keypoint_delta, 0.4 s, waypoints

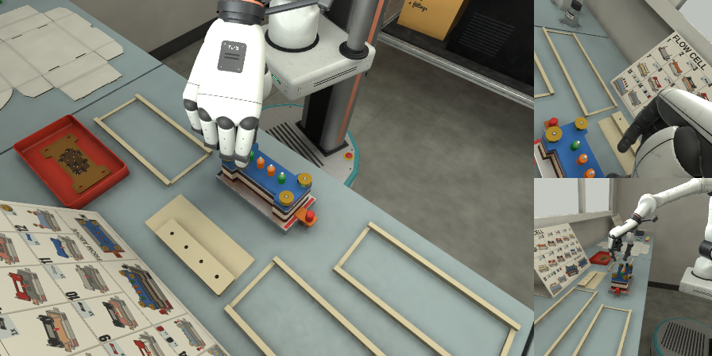R -27 416 353, -1 100 1, -19 1 -98, 18, tips 21 39 177, 22 95 178, 9 62 105, -14 57 94, -30 55 85. Base. Camera 561, 2 82 58, 100 -2 0

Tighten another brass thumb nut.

R484499514484501503518500495t500500500i500499500m500500500r500501499l500500500 B500500500
